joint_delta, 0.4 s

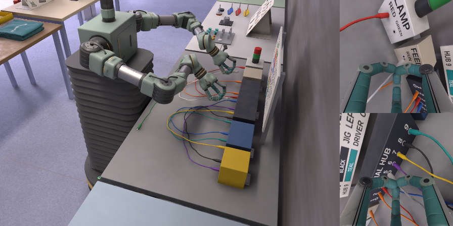R joints 78 12 -89 100 66 -113 -52, 617 3 86, 75 -6 -66, -66 6 -75, 1, tips 0 -6 130, 9 4 133, -10 4 133. L joints 76 53 -87 111 59 -84 -77, 619 304 75, 71 12 -70, 68 14 72, 1, tips 0 6 131, 9 -4 134, -9 -4 134. Torso joints 351. Base. Camera 733 -1167 896, -25 74 -62, 95 32 1

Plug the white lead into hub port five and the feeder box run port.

R463489472442383638400499t500504498i488495491m512495491 L458503493465423606431499t500495497i487506490m513506490 B500500500
